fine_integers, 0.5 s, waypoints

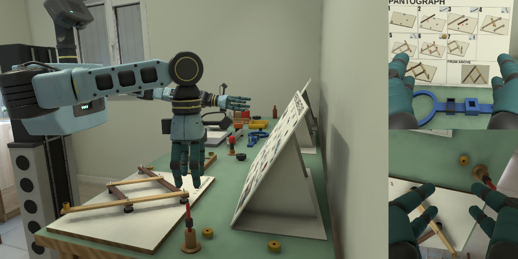R 560 -349 113, -1 0 -100, 7 -100 0, 46, tips 19 -31 131, 19 31 131, -19 31 131, -19 -31 131. L 646 463 165, 98 -14 -13, -14 -99 0, 112, tips 19 66 131, 19 -66 131, -19 -66 131, -19 66 131. Base. Camera 701 -894 326, -22 95 -20, 98 21 -5
56045,-34940,11298,31386,1099,-119,4620,1869,-3126,13088,1857,3114,13073,-1857,3110,13069,-1857,-3102,13091,64578,46336,16517,22835,-1570,20130,11170,1856,6609,13104,1857,-6612,13102,-1857,-6611,13103,-1857,6614,13101,0,0,0

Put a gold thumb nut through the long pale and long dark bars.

57730,-35809,11207,30542,7278,-70,3622,1868,-2842,13141,1857,2699,13057,-1857,2692,13052,-1857,-2670,13055,64552,46342,16516,22831,-1567,20128,11170,1856,6611,13104,1857,-6611,13102,-1857,-6610,13103,-1857,6615,13100,0,0,0
